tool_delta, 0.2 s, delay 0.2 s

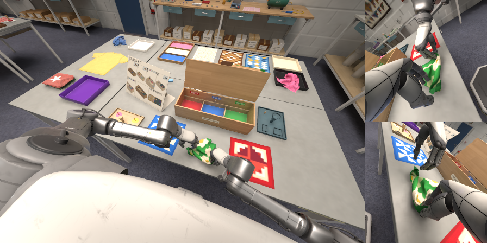R 178 713 221, 0 100 0, -42 0 91, 0, tips 17 41 136, 25 54 136, 7 55 137, -12 51 131. L 31 671 296, 0 100 0, -100 0 1, 39, tips 14 -23 134, 25 -78 135, 7 -79 135, -11 -80 131. Base. Head 20 54. Camera 744, 0 82 58, 100 0 0

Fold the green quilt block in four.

R500500500t503524492i497489495m499491496r500500500 L503500532500500498501t500500500i500500500m500500500r500500500 B500500500
